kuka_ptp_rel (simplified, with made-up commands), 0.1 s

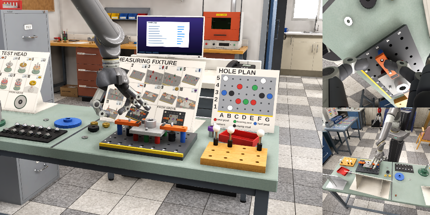R joints -24 41 -10 101 -3 44 4, 601 145 76, 2 -2 -100, 99 -10 3, 33, tips 0 -29 158, 30 121 160, 0 27 160, -30 124 157. Torso joints 863. Base. Camera -62 -912 440, 62 74 -26, 77 -64 1

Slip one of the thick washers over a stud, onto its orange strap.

PTP_REL {A1 -2.41, A2 -0.17, A3 -1.98, A4 0.70, A5 1.88, A6 0.03, A7 6.97}
GRIP(32.4)
SET_index({index_x 0.0, index_y 1.0, index_z -0.9})
